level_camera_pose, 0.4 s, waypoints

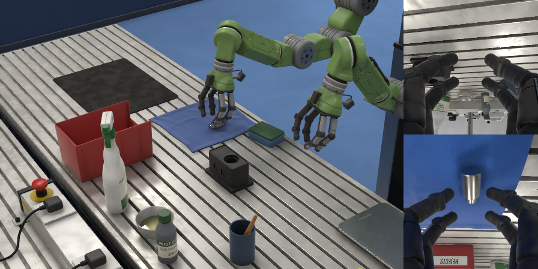R 4 1003 1743, -20 97 -15, 61 0 -79, 40, tips 18 -28 147, 18 28 147, -18 28 147, -18 -28 147. L 245 912 1439, -39 90 -19, 43 0 -90, 33, tips 18 25 147, 18 -24 146, -18 -24 146, -18 24 146. Camera 1055, -2 52 85, 100 3 0
R501751686480597485561500421040t500500500i500500500m500500500r500500500 L561728610461590481543500410033t500500500i500500500m500500500r500500500

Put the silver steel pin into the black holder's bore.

R498752684500600500560500420040 Lt500500499
